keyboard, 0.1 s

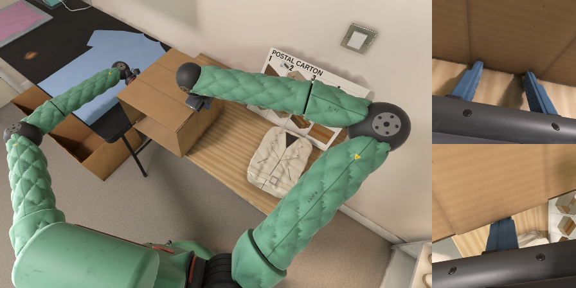R -50 688 555, 18 95 25, 54 -31 78, 0. L -345 893 766, 71 50 -50, -57 0 -82, 60. Camera 1703, -2 87 49, 100 2 0

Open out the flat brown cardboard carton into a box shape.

R> a13 f1 w9
